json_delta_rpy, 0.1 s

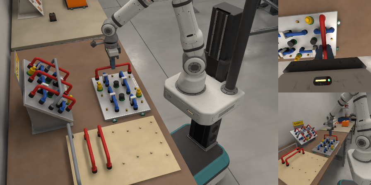R 361 -291 108, 0 0 -100, -34 -94 0, 12. Base. Camera 1025 784 978, -47 -60 -64, -79 62 0

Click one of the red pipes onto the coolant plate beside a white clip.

{"arm": {"position": {"x": 0.0, "y": 0.1, "z": -2.2}, "grip": 0.00}}
